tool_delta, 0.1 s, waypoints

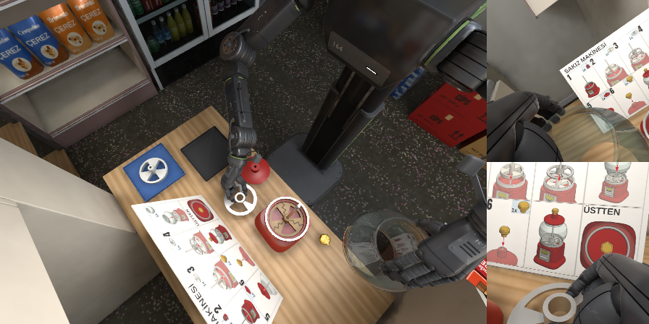R -18 753 201, 36 78 -52, -83 0 -56, 17, tips 15 19 104, 12 58 105, 5 37 53, -8 36 47, -18 35 43. L 276 429 27, -9 99 10, 72 0 69, 81, tips 13 14 102, 18 -94 101, 4 -93 105, -11 -89 103, -24 -87 87. Base. Camera 1667, -1 92 40, 100 1 0

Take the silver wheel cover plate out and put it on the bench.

R480501524499500500486t501520494i503481495m500500500r500500500l500500500 L501500499t498484503i499510503m500513501r501508502l500500500 B500500500
